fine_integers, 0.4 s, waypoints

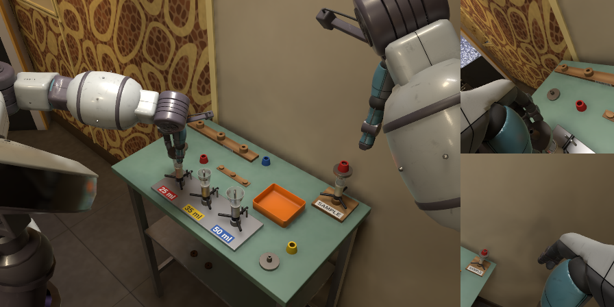R 679 -144 544, 0 0 -100, 100 0 0, 119, tips 21 -13 152, 30 130 154, 6 130 155. L 617 465 152, -1 0 -100, -33 -94 0, 46, tips 22 -25 153, 34 -92 154, 8 -92 155. Base. Camera 120 -386 934, 50 59 -63, 75 -66 -2
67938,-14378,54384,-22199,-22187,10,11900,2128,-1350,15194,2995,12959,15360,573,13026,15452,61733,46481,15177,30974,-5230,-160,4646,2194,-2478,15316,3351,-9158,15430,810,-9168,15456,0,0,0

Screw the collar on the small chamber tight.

67831,-14299,54448,-22210,-22199,15,11900,2126,-1344,15195,2996,12954,15362,572,13023,15453,61633,46485,15280,25917,-17622,-44,3181,2386,-5403,14607,3190,-7644,15137,797,-7633,15026,-2,0,-4
